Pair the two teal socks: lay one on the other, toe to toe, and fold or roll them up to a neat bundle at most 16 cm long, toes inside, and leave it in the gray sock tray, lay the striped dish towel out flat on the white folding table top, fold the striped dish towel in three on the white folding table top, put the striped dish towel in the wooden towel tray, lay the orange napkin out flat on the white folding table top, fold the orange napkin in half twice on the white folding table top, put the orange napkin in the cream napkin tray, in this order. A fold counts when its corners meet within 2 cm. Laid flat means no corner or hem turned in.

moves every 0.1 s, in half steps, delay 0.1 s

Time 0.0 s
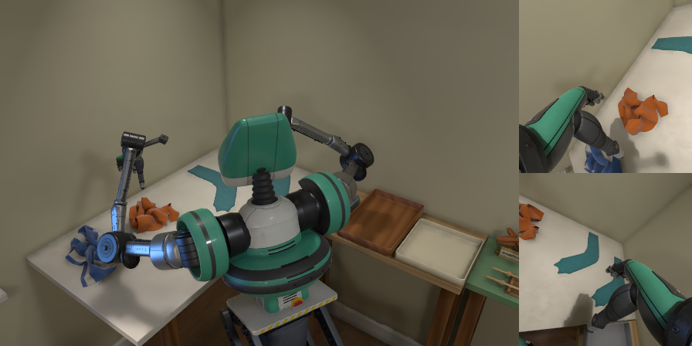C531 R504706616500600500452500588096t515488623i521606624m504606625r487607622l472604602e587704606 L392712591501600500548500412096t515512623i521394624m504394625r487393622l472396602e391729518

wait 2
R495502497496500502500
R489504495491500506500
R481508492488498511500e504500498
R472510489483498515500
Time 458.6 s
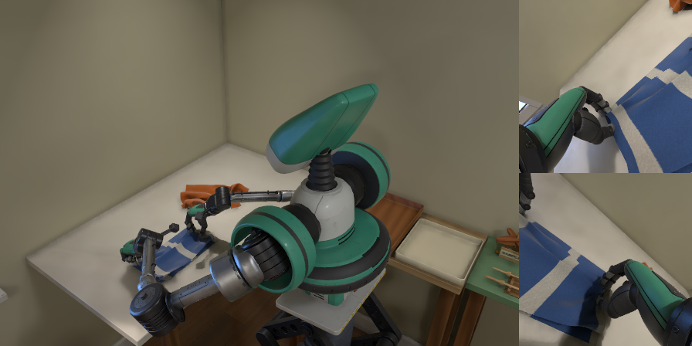C531 R441765583493600505419492558025t515528624i524568625m507568625r490541566l479539559e550722580 L399765539494600506569508428020t515471624i524435625m506435625r490460566l478461559e438707437

Rt500499500i500498500m500499500r500499500l500499500
hold
Rr500500501l500500501
hold
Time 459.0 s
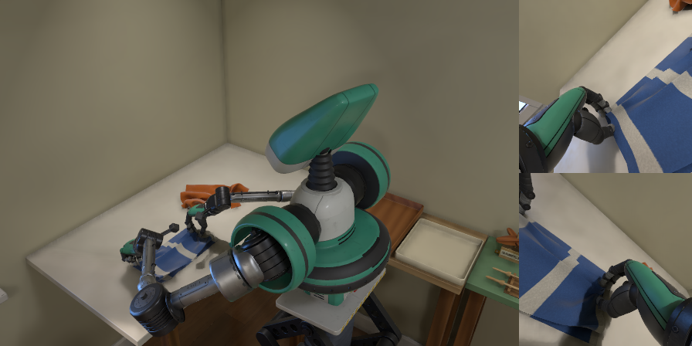C531 R441765583493600505419492558023t515529624i524567625m507567625r490540566l479538559e550722580 L399765539494600506569508428020t515471624i524435625m506435625r490460566l478461559e438707437

hold
hold
R497498501t500497500i500502500m500503500 L495500504t500502500i500498500m500498500
R496498502t500491500i500508500m500508500 L491498506t500508500i500493500m500492500
R494496506 L489498510501498498500t500508500i500492500m500492500
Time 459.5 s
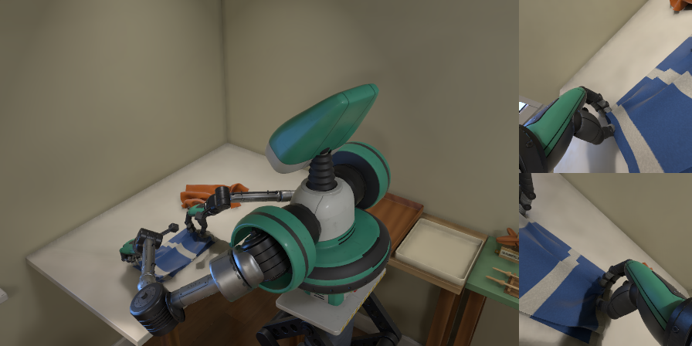C531 R441765583493600505419492558027t515526624i524568625m507568625r490540566l479539560e549722580 L398765540494600506569508428022t515472624i524434625m506434625r490460566l478461559e438707437

R493496507 L485498512
R491494506 L485496512t500503500
R492494505 L488494511502500501500
R494492506 L493494507
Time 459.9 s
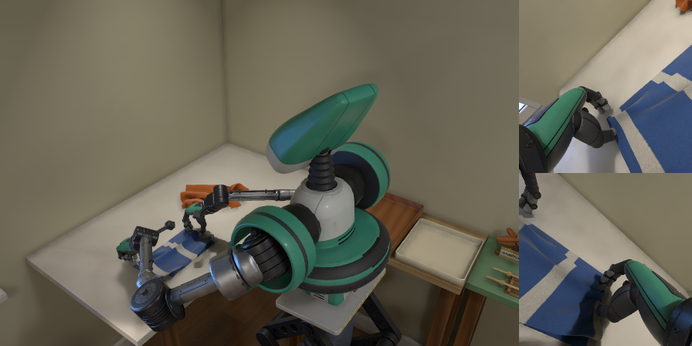C531 R439764585493600505419492558041t515518624i524575625m507575625r490540566l479539560e548721580 L395764542495600507570508429037t515479624i524427626m506427625r490460566l478461559e437707440

R494492506502500501500 L494494506
R493492507 L495494504
R493490507 L495492504
R494488506 L496490502
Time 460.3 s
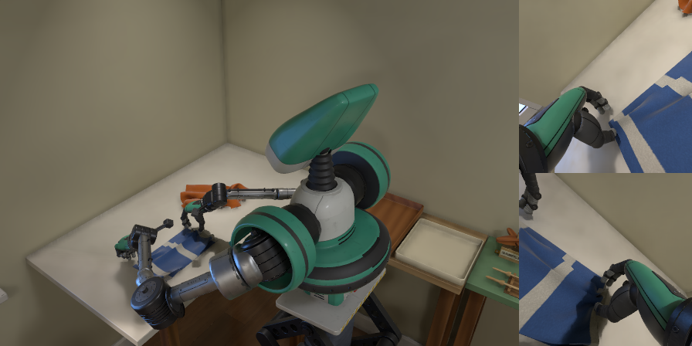C531 R438762586493600505419491558042t515518624i524575625m507575625r490540566l479539560e547721580 L394763543495600507570509429037t515479624i524427626m506427625r490460566l478461559e437707441

R494488506 L499488502
R494488506 L499486502
R494486506 L499484502
R494484506e493488507 L500482500
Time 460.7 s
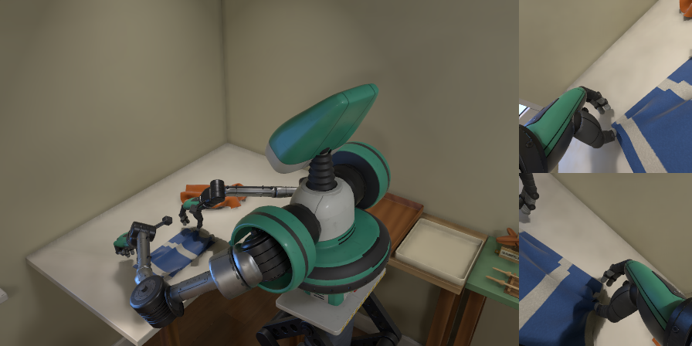C531 R436759587493600505419491558042t515518624i524575625m507575625r490540566l479539560e545719580 L393760544495600507570509429037t515479624i524427626m506427625r490460566l478461559e437706442

R494482506 L500482500
R494482506 L499480502
R495482504 L499478502
R495484504 L499478502
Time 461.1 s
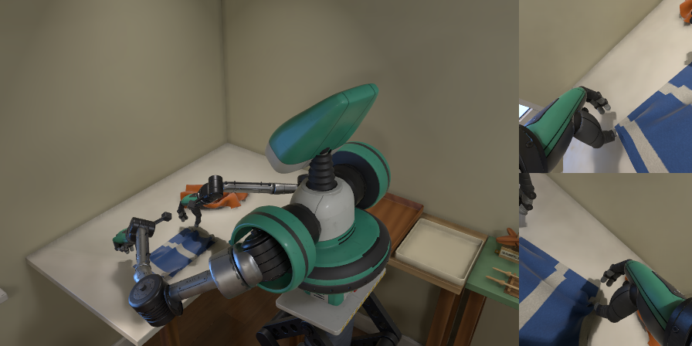C531 R435756588493600505419491558042t515518624i524575625m507575625r490540566l479539560e544718581 L393757544495600507570509429037t515479624i524427626m506427625r490460566l478461559e436705442

R495484504 L500480500
R498486503 L500484500
R499490502 L498488499
hold
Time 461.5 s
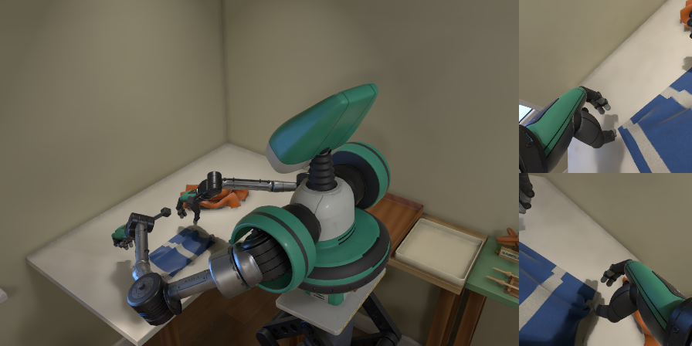C531 R434753589493600505419491558042t515518624i524575625m507575625r490540566l479539560e543717582 L393753544495600507570509429037t515479624i524427626m506427625r490460566l478461559e435703441

hold
R500498500
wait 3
R500500500500492500500t500505500i500495500m500495500 L503500499498500499500t500495500i500506500m500505500
R503502499501482503500t500511500i500489500m500489500 L504500500
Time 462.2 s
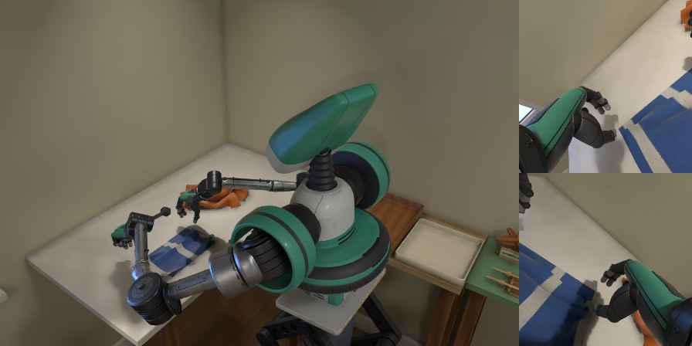C531 R434753589493600505419491558041t515518624i524575625m507575625r490540566l479539560e543716582 L393752544495600507570509429037t515479624i524427626m506427625r490460566l478461559e435703442

R504504500500474504500t500509500i500492500m500492500 L504502500497500498500t500495500
R503504499500468504500t501504500i499499500m500499500r500500499l500500499 L507504500497500498500m500501500
R503504499500464504500t500499500i500499500m500499500l501500500 L507504500496500495500t500493499i499504499m500503499r500500498l501500499
R503504499498464506500t500502500i500497500m500497500 L507504500496500495500t500499500i500501500m500501500r501500500l501500500e497492505
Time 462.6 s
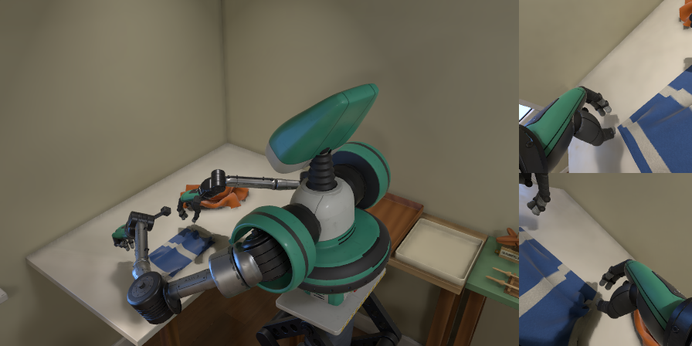C531 R434754589490599504410489543024t515527624i524566625m507566625r490540566l479539560e546716584 L393753544496600505570506429027t515474624i524433626m506432625r490460566l478461559e435703442

R503504499500464507500 L506504499497500498500t500494499i500503499m500503499r500500499l501500499
R503504499500464507500t500504500 L506504499497500498500t500502501i500498501m500500501r500500501l500500501
R503504499500464504500t500504499i500498499m500498499l500500499 L507504500496500495500
R503502499500464504500t500500501i500499500m500499500l499500500 L506504502496500495500
